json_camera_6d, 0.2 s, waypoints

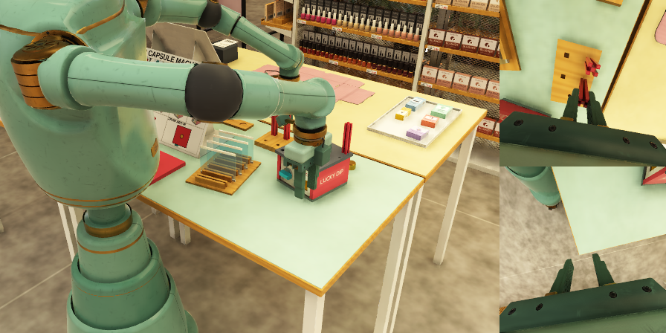R 122 47 1095, 0 86 52, 65 -40 65, 37. L 127 -161 1680, 1 86 52, 61 -41 68, 16. Base. Camera 831, 0 -85 -52
{"right": {"position": [0.122, 0.047, 1.095], "rotation": [-0.762, -0.332, 0.556, 0.648, -0.396, 0.651], "gripper": 0.037}, "left": {"position": [0.127, -0.161, 1.680], "rotation": [-0.794, -0.308, 0.525, 0.608, -0.414, 0.677], "gripper": 0.016}, "base": [0.000, 0.000, 0.000]}

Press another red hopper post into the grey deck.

{"right": {"position": [0.122, 0.047, 1.095], "rotation": [-0.762, -0.332, 0.556, 0.648, -0.396, 0.651], "gripper": 0.037}, "left": {"position": [0.127, -0.171, 1.674], "rotation": [-0.793, -0.308, 0.525, 0.609, -0.415, 0.677], "gripper": 0.000}, "base": [0.000, 0.000, -0.001]}
